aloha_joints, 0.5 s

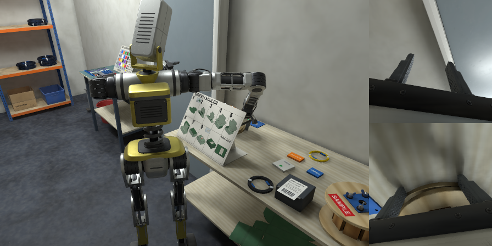R joints 86 104 -129 92 102 -39 -51, 230 -556 815, 18 10 -98, -50 87 0, 100. L joints 72 10 -78 114 3 -42 33, 405 -205 1205, 50 -87 0, 71 41 57, 62. Torso joints 472. Base. Camera -1141 11 1620, 88 -13 -46, -16 -99 -2
[1.254, 0.173, -1.368, 1.985, 0.053, -0.736, 0.579, 0.57, 1.496, 1.813, -2.254, 1.609, 1.780, -0.674, -0.889, 0.91, 0.472, 0.000, 0.000, 0.000]

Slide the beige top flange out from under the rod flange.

[1.254, 0.174, -1.368, 1.985, 0.053, -0.735, 0.580, 0.57, 1.484, 1.761, -2.234, 1.619, 1.751, -0.669, -0.800, 0.91, 0.472, 0.000, 0.000, 0.000]
